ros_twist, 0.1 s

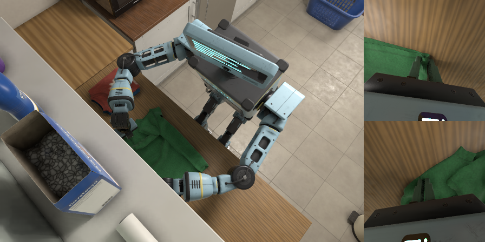R 558 -223 914, 0 1 -100, -99 12 0, 5. L 624 127 914, 0 0 -100, 99 -12 0, 21. Base. Camera 691 258 2134, -29 -26 -92, -69 72 2

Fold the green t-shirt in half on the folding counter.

right_twist: {linear: {x: 0.000, y: 0.000, z: 0.000}, angular: {x: 0.00, y: 0.00, z: 0.00}}
right_gripper: {position: 0.008}
left_twist: {linear: {x: -0.010, y: 0.003, z: 0.000}, angular: {x: 0.00, y: 0.00, z: 0.00}}
left_gripper: {position: 0.011}
cmd_vel: {linear: {x: 0.000, y: 0.000}, angular: {z: 0.00}}
